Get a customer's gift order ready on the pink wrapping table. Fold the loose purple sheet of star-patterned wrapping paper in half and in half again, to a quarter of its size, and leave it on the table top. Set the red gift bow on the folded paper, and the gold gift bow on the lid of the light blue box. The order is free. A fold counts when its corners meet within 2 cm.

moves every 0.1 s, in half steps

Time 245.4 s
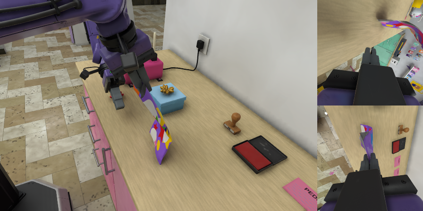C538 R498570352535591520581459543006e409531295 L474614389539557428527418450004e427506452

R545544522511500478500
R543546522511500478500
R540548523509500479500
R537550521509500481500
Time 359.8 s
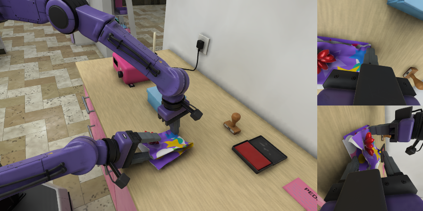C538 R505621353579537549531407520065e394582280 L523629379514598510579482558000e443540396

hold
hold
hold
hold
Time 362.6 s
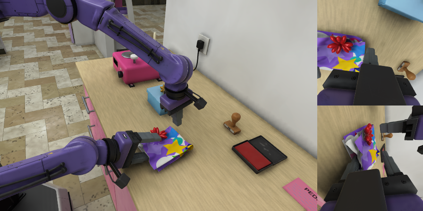C538 R505621353579537549532407520064e394582280 L524618380514598511579482558000e442533396

L498440498
hold
hold
hold
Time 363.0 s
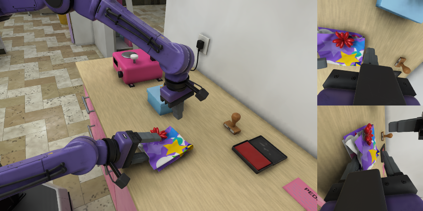C538 R505621353579537549531407520064e394582280 L524612380514598511579482558000e441527397

hold
R500500500 L500500500500500500540
R500496498 L500500500500500500540
R491492495 L500500500500500500540
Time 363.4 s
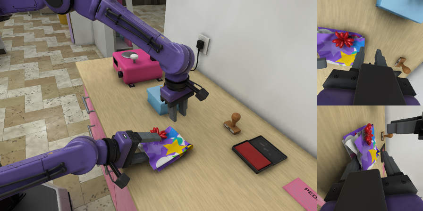C538 R505621353579537549532407520065e394582279 L524612380514598511579482558040e441527397

R483488490 L498500498498500500540
R470484486 L484502490497498505536
R463482479500498500500 L469504480493496509500
R453480470496494503500 L456506472491494511500
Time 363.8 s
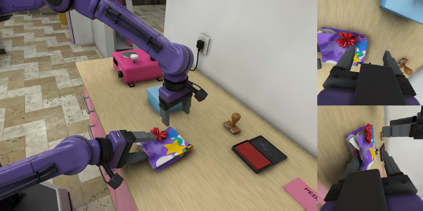C538 R500618351579538549532407520065e392583275 L521612378511599509579486559076e441526397

R446478461495488507500 L451508468491494511500
R441474454493484509500 L451508468489494512500
R442470449493484511500 L449508469490494514500
R448470445493484511500 L449506469490494514500
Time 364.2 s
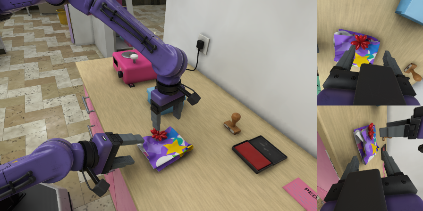C538 R491614343573543553534410526065e389576262 L514614373505600503578494563076e440522396

R456468446493484511500 L453506470492494513500e490484489
R470476458495488509500 L467504478493496509500
L482502486
R495496491498496502500
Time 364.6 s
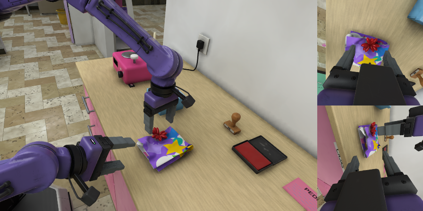C538 R487611337568547557536412530065e388564253 L508614369500600500577500564076e439520395

L498502500
hold
hold
hold
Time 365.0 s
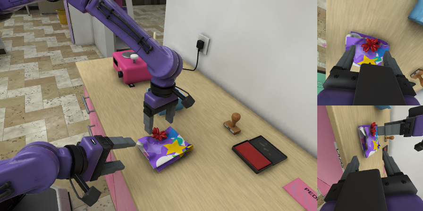C538 R487611337567547557536412531065e388563253 L508614369500600500577500564076e439520395

R498500500 L500516500500500500497
L502534502
L503550504
L503552504
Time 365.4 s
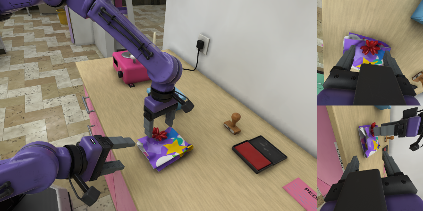C538 R487611337567547557536412531065e388563253 L508620369499600500576501564073e440523394

L502542502
L500530500
L500520500
L500516500
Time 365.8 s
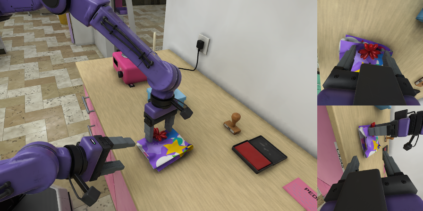C538 R487611337567547557536412531065e388563253 L509625370500600500577500564073e440527394

L500516500
L500514500
L500512500
hold
